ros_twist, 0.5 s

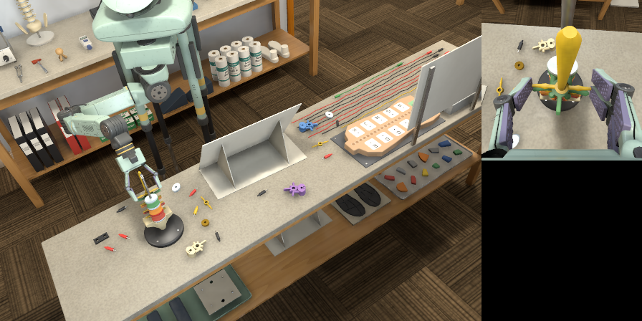R 747 6 963, 54 31 -78, 53 -84 3, 82. Base. Camera 1707 421 2039, -70 -5 -71, 3 99 -11

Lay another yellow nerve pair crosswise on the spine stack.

twist: {linear: {x: 0.000, y: 0.000, z: -0.001}, angular: {x: -0.02, y: 0.00, z: 0.00}}
gripper: {position: 0.092}
cmd_vel: {linear: {x: 0.000, y: 0.000}, angular: {z: 0.000}}
